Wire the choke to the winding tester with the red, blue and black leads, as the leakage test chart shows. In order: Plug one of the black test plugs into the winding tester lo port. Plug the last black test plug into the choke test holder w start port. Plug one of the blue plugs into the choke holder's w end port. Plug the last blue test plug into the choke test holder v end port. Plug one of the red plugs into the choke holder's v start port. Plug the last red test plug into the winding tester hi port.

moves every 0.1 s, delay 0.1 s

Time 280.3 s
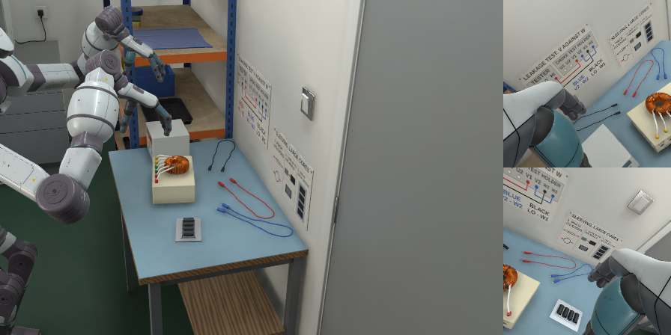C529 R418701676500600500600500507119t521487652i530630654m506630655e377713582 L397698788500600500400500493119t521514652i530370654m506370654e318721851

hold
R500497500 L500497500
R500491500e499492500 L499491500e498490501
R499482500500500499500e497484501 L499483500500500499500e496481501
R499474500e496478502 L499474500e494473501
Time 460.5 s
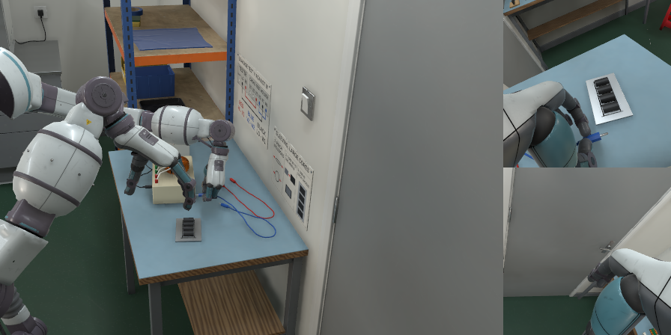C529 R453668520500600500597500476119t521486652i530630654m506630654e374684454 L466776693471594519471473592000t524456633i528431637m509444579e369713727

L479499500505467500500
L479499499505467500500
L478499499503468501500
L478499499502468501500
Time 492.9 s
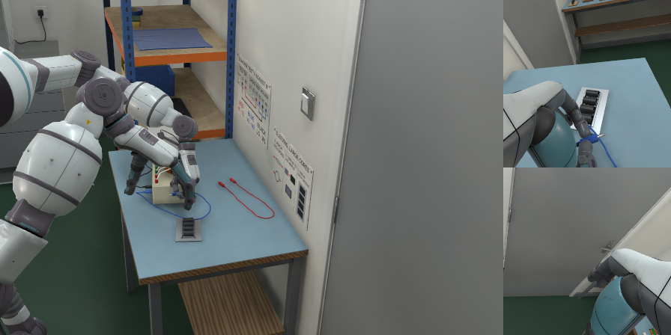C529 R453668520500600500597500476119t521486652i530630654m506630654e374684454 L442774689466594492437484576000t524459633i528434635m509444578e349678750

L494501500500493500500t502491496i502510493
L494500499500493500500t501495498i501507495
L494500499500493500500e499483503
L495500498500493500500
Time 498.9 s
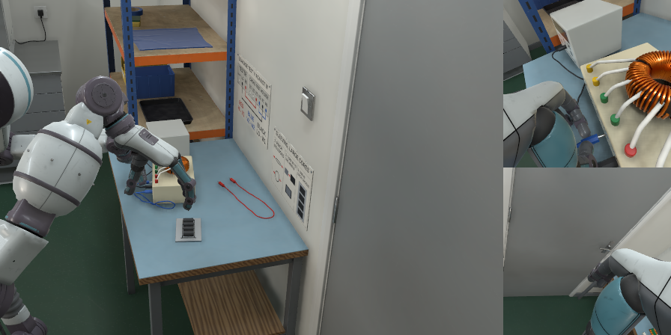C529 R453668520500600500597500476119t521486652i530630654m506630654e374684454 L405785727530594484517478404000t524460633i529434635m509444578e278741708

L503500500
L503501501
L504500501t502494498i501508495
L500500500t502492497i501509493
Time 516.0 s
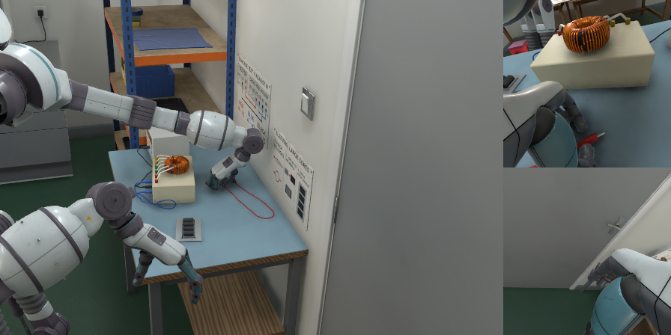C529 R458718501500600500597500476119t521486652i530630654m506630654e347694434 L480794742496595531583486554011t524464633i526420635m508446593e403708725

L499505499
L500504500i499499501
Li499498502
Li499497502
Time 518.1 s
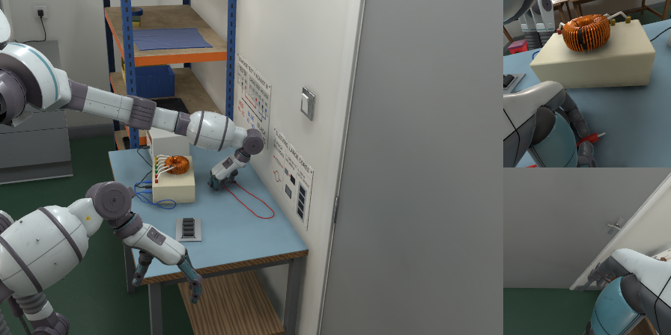C529 R458718501500600500597500476119t521486652i530630654m506630654e347693434 L480794742496595531583486554000t524460633i528433635m508446590e404709725

hold
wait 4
L498498500
L496493499500500498500
L493486500502500494500
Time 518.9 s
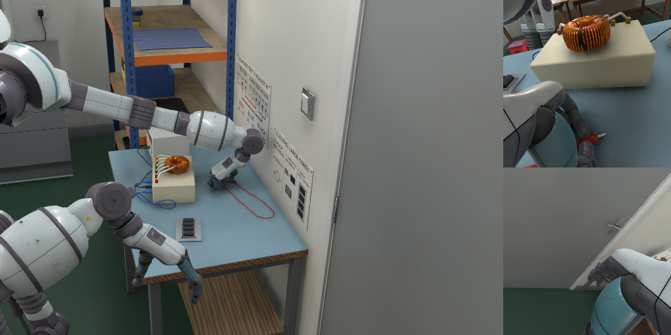C529 R458718501500600500597500476119t521486652i530630654m506630654e347693434 L480794742496595531583486554000t524459633i527432636m508446588e403709725

L491479501504499491500t500495498i501505497m500500499
L487472506504492490500i501506497m500500498
L486467510503485491500t500494498m500500497
L486465517500478494500i501507497
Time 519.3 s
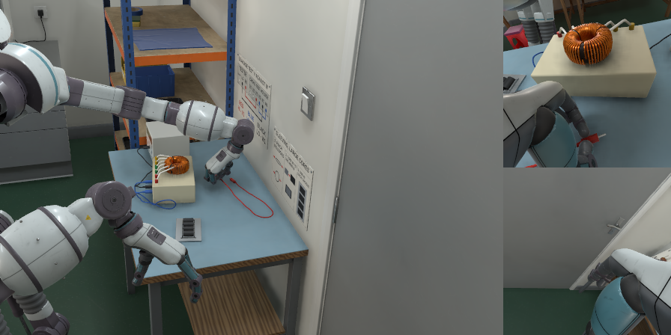C529 R458718501500600500597500476119t521486652i530630654m506630654e347693434 L476785744505593536577473558000t524459633i527432636m508446587e393704736

L487467521498475496500t500493497i501508496
L488471524497476497500
L489475522497479497500t501492497i502509495
L491480517497486498500t501492496m500500499
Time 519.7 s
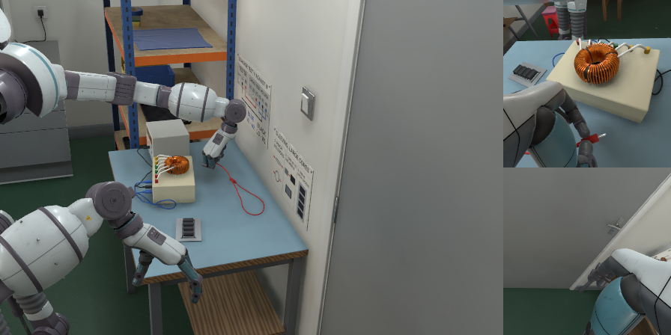C529 R458718501500600500597500476119t521486652i530630654m506630654e347693434 L471772752499593536553470579000t524459634i527433636m508446585e383694745

L493485511498493498500t501491496i502510494
L497493506m500500498
L499497502500499500500m500499497
L500501500t500493497i501508495m500500497
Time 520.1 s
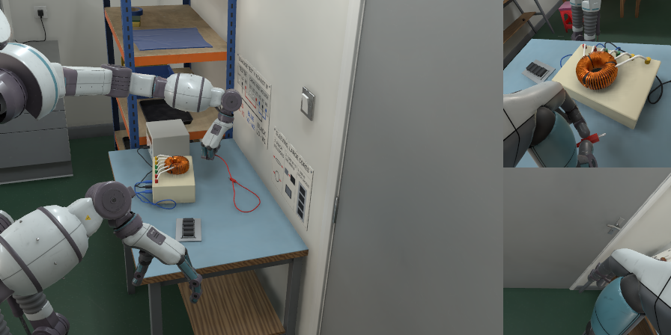C529 R458718501500600500597500476119t521486652i530630654m506630654e347693434 L469767756498594534544470585000t524459634i527433636m508446583e379688749

Lm500499497
Li502508495m500499497
hold
hold
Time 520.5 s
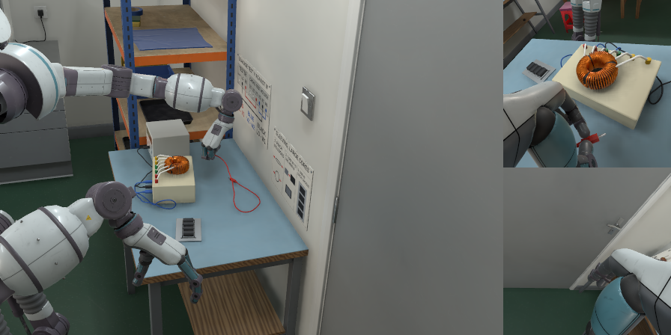C529 R458718501500600500597500476119t521486652i530630654m506630654e347693434 L469767756497594534544471585000t524459634i528433636m508444579e379688749

L499500500
hold
hold
hold
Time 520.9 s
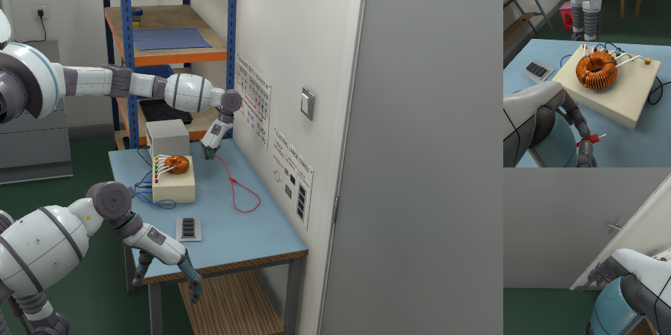C529 R458718501500600500597500476119t521486652i530630654m506630654e347693434 L469767756497594534544471585000t524459633i528433636m508444579e379688749

hold
Le499512496
Le498522493
L500501499t501493497i501509494e498527490
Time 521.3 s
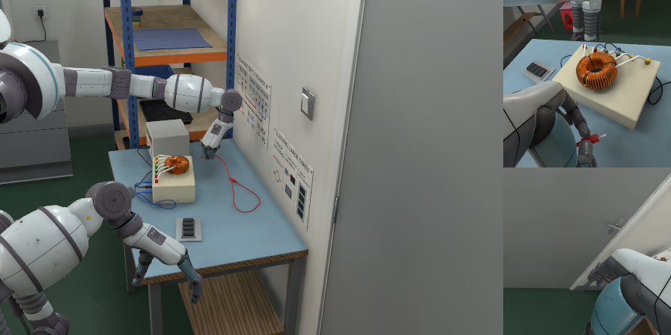C529 R458718501500600500597500476119t521486652i530630654m506630654e347693435 L469767756498594534544471585000t524458633i528433636m508444579e379689749

Li501508495e499527489
Lt501492497i502510494e500527488
Lt501490496i502511493e501522490
Lt501488495i502513492
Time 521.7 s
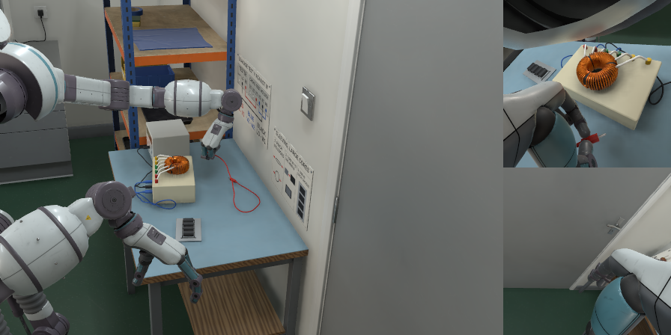C529 R458718501500600500597500476119t521486652i530630654m506630654e347693435 L469767756498594533544471585000t524458633i528433636m508444579e378700745

hold
Lt501492497i501509494m500500499
Lt501493497i497508495
hold
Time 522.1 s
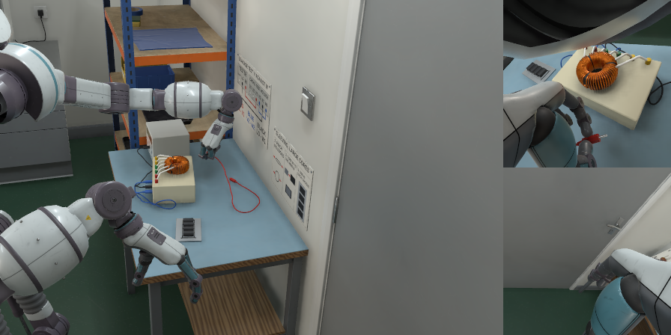C529 R458718501500600500597500476119t521486652i530630654m506630654e347693434 L469767756497594534544471585000t524458634i530434636m508444578e378703744

hold
hold
hold
L495497507496500501500e499492504
L490495516492499501500e497482509
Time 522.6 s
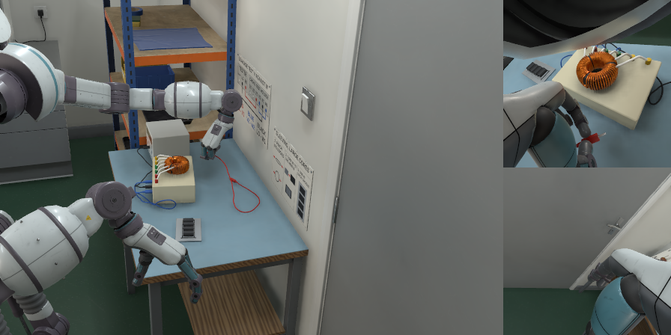C529 R458718501500600500597500476119t521486652i530630654m506630654e347693434 L469767756497594534544471585000t524458634i529433636m508444578e378703744

L482491527486494502500i500509494m500500501e496473513
L476491533482488502500t502493497i500508495e495471514
L473489536482480500500t502492497e490474515
L473490534485475499500e482483512
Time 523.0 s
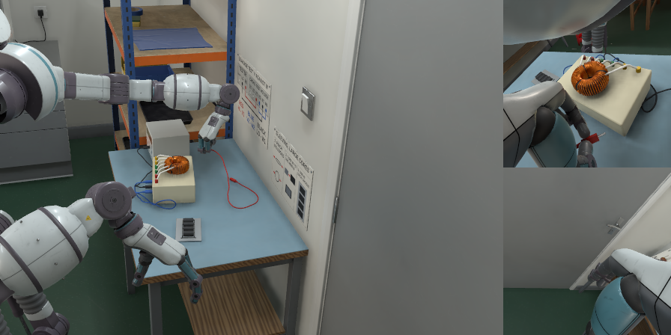C529 R458718501500600500597500476119t521486652i530630654m506630654e347693434 L463764764493598517538487592000t524459634i527433636m508444578e377694748

L476492525489475498500e476491511
L479496516493478498500t502490496i502510494
L482497511495481499500t503488495i503512492
L483496509497482499500t503487494i503513491
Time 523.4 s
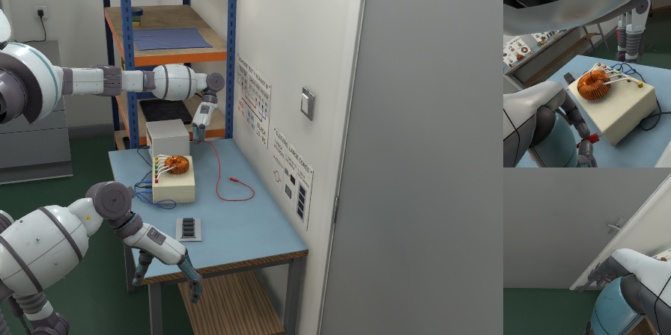C529 R458718501500600500597500476119t521486652i530630654m506630654e347693434 L453761774492600498505503600000t524459634i527433636m508444579e368689753

L483498506498483499500t502487494i501514491
L483499505499484498500t502490496i499511493m500500499
L483498504499484498500t503489495i502512492
L479499503500480499500t502491496i501510493
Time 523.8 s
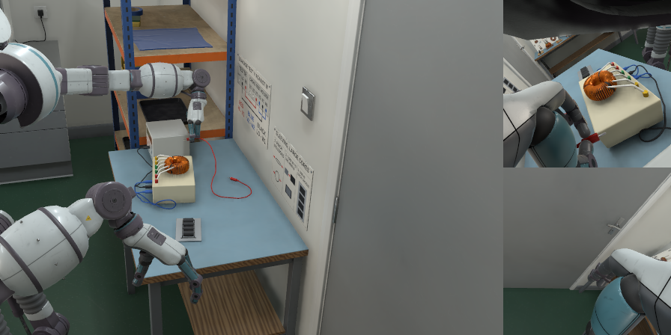C529 R458718501500600500597500476119t521486652i530630654m506630654e347693434 L447760777494600493481506598000t525458634i529433636m508444579e355691755

L473499502500474499500t501493497i497508494e441522493
L467500500501470499500t502492496
L465499497502468499500t502490496i501510494
L465500494502468500500t502488495i502511493m500500501
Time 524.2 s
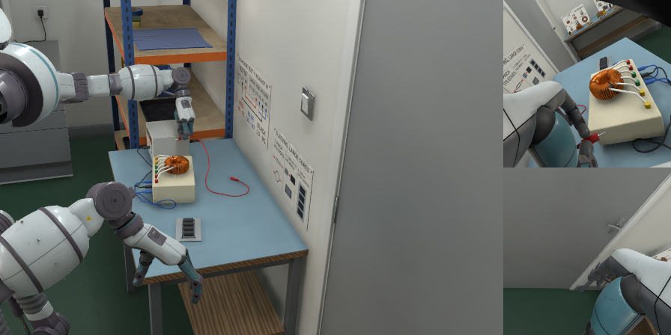C529 R459718501500600500597500476119t521486652i530630654m506630654e347693434 L437760779498600492449506586000t525459634i528433636m509444578e333700754

L466500493502468500500t502487494i503512492
L467501493502468500500t502486493i503513491e436516473
L467502492502468501500t502484492i503515490
L466502492502468502500
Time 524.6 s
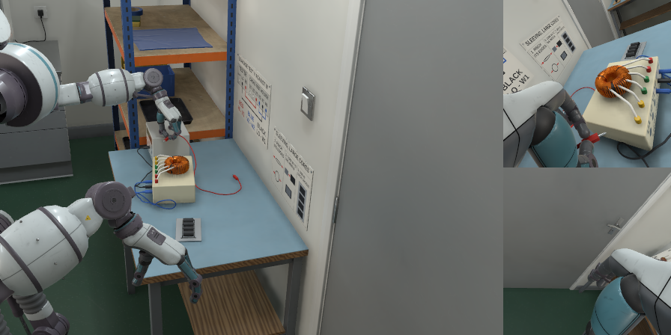C529 R458718501500600500597500476119t521486652i530630654m506630654e347693434 L423759777501600496416503555000t525459634i528434636m508444579e305708745

L466503492501468502500
L467504492501468502500
L468506491501468502500
L468508491501467503500
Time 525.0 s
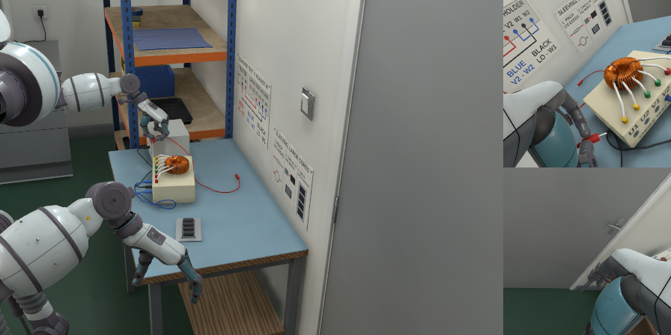C529 R458718501500600500597500476119t521486652i530630654m506630654e347693435 L409761774499600498401499512000t525459634i529434636m508444579e283711734

L469510491500467503500
L469513491499468502500
L470515490498468502500
L471518490498468502500
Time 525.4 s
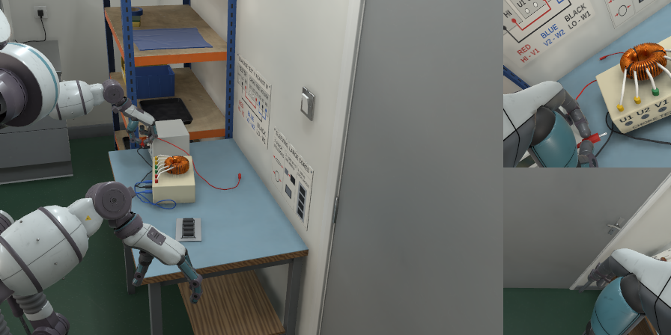C529 R458718501500600500597500476119t521486652i530630654m506630654e347693435 L396764771496600497406496467000t525459634i529434636m508444579e269715721

L473519489497468502500
L475520486496468501500
L477519483496468500500
L481517478496468499500
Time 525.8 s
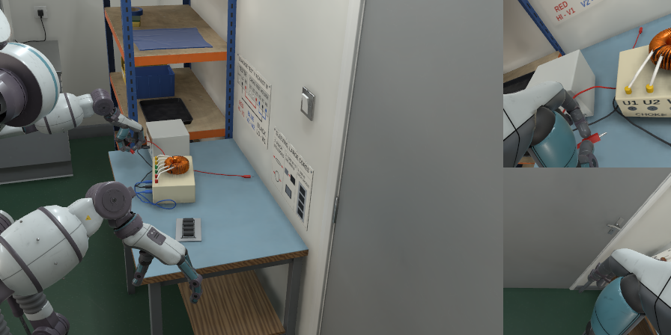C529 R458718501500600500597500476119t521486652i530630654m506630654e347693435 L385771767498600490430492429000t525459634i529434636m508444579e264727705

L486514473495468498500
L491510468495468497500
L496507466495468497500
L501505464495469496500
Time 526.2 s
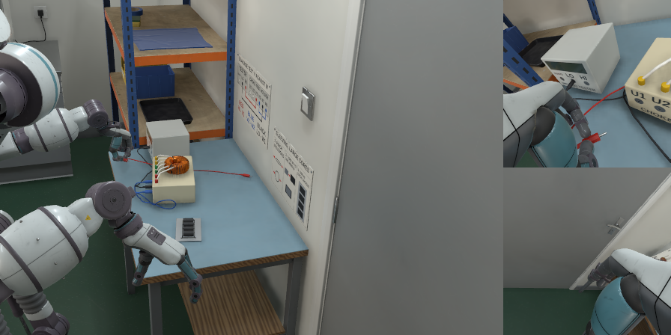C529 R458718501500600500597500476119t521486652i530630654m506630654e347693435 L378777757508599485468488406000t525459634i529433636m508444579e266741685

L506504461495470494500
L513505460496473492500e524526455
L520506463497478491500e513514472
L528509474497485491500e505503498
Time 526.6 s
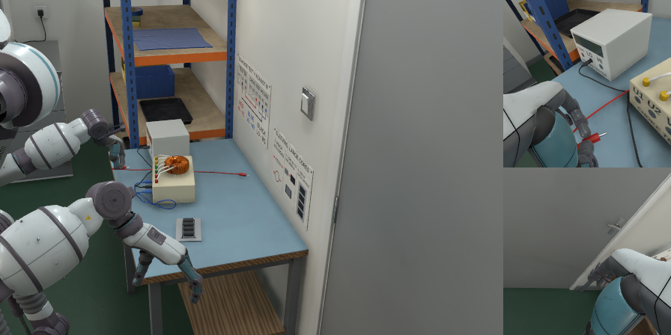C529 R458718501500600500597500476119t521486652i530630654m506630654e347693435 L380778742524596485508483402000t525459634i529433636m508444579e275754664

L535513488497491492500t501488495i501511493m500500499e503498520
L535513498498496495500t501487494i501512492e503495534
L526512502499499498500t502486493i502514491e501492536
L515507502t502484492i502515490e498493526
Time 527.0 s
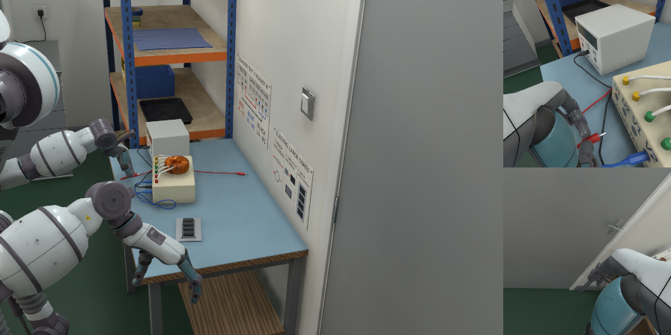C529 R458717501500600500597500476119t521486652i530630654m506630654e347693434 L393782735536592487521478405000t525459634i528433636m508444578e277754668

Li503515490m500500501
hold
Lt501488495i501511493
Lt501493497i501507496m500500499
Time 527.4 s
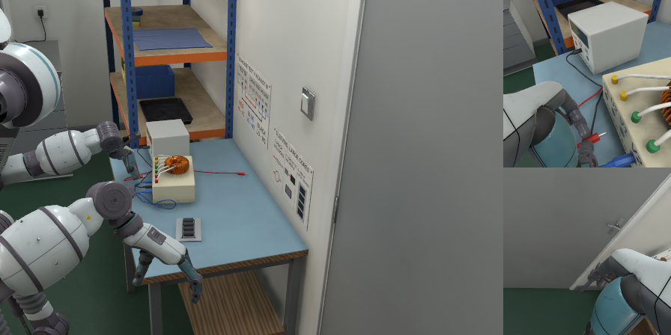C529 R458718501500600500597500476119t521486652i530630654m506630654e347693434 L397784735537592487521478405000t525459634i528433636m508444579e277752675

L501501501500501500500i502507495
L504501502500503502500e499495515
L507501502499506503500e498490527
L508501503499507504500e498487533
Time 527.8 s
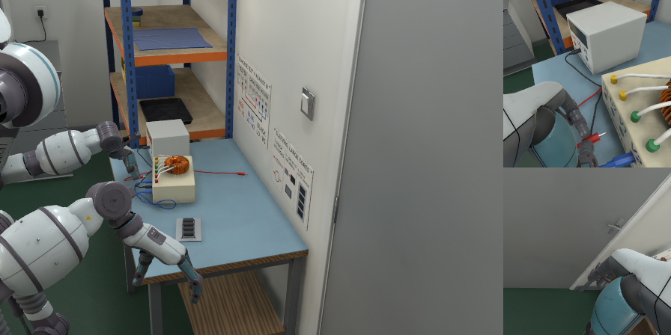C529 R458718501500600500597500476119t521486652i530630654m506630654e347693434 L397784735536592486519478404000t525459634i528433636m509444578e277751677

L507501502499507504500e499487530
L506501502499505503500i501508495m500500501e501491522
L505500501499504502500
hold
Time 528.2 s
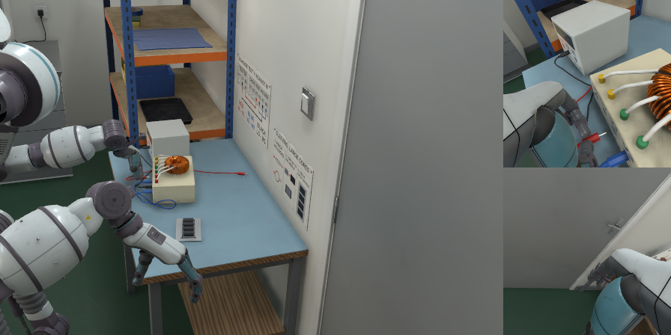C529 R458718501500600500597500476119t521486652i530630654m506630654e347693435 L400785736529594482512478403000t526459634i528433636m509444578e277747688

L501500500
hold
hold
hold
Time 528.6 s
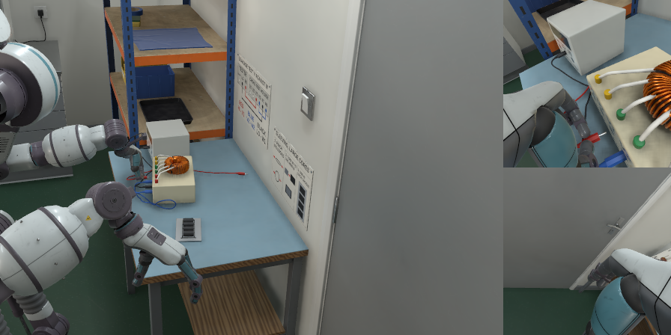C529 R458718501500600500597500476119t521486652i530630654m506630654e347693435 L401785736528594481510478403000t525459634i528433636m508444579e277746690

L501500500
L504500500
L505500500
L505500501
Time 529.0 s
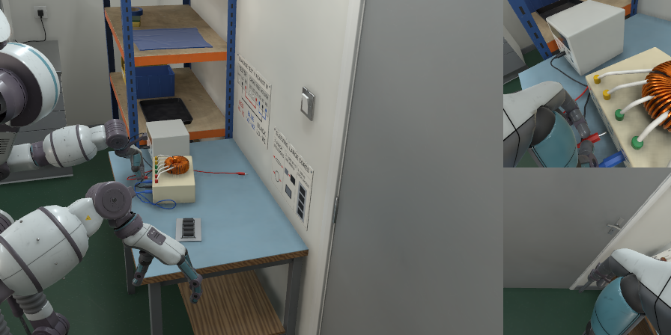C529 R458718501500600500597500476119t521486652i530630654m506630654e347693435 L402785736528594481510477403000t525459634i528433636m508444579e278747690

L503500501
L503500500
L503500500
hold
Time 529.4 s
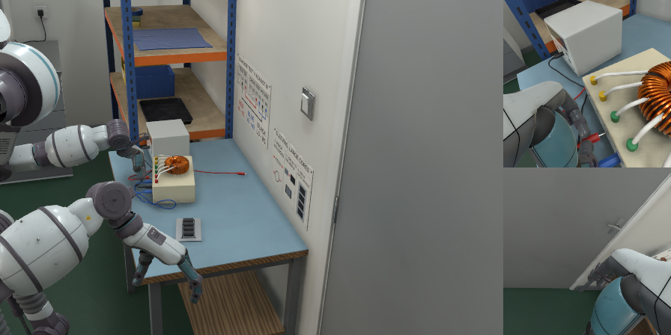C529 R458718501500600500597500476119t521486652i530630654m506630654e347693435 L403785736528594481510477403000t525459634i528433636m508444579e279747691

L502499501
L503500501
L504500501
L505500501t500492497
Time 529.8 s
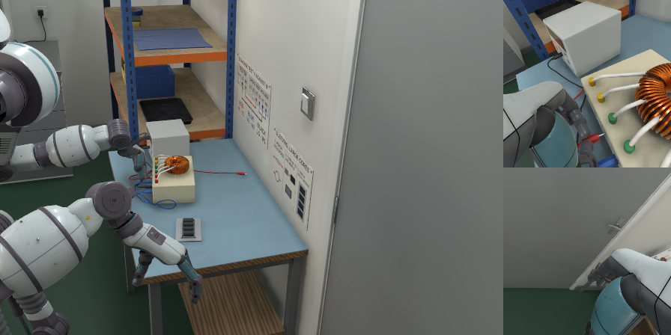C529 R458718501500600500597500476119t521486652i530630654m506630654e347693435 L404785736528594481510478403000t525459634i528433636m508444579e280748691

L500500500t501490496i502510494
Li502511493
Lt501490495
hold
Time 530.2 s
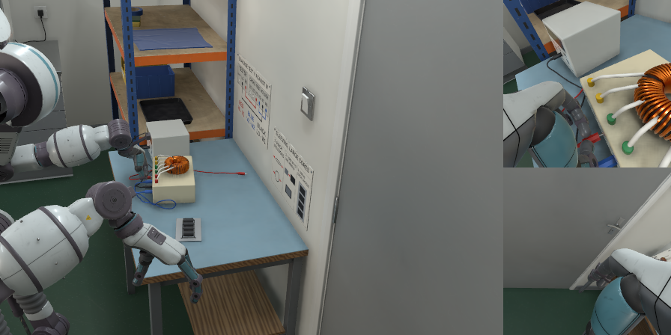C529 R458718501500600500597500476119t521486652i530630654m506630654e347693435 L404785736528594481510478403000t526459634i530433636m508444579e281748691

hold
hold
Lt501488494i501513492
L502500500501499499500t501482491i502518488
L505500501501498499500t502478489i504520486
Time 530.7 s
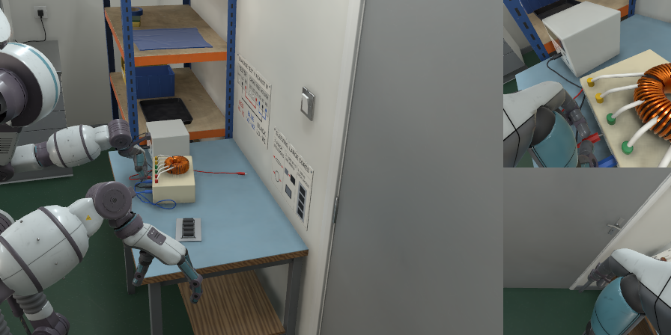C529 R458718501500600500597500476119t521486652i530630654m506630654e347693435 L404785736528594481510478403000t525459634i527433636m508444579e281748691

L508500502500497499500t503477488i505521485
L509500502500497499500
L507500501500497499500
L504500501500496499500
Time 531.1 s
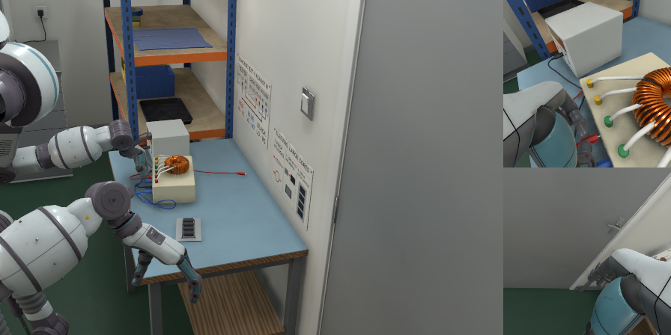C529 R458718501500600500597500476119t521486652i530630654m506630654e347693435 L406785736530594483514478403000t523458634i527433636m508444579e283749690

L504500501500495499500
L504500501500494499500
L505500502500494500500
L505500502501495500500
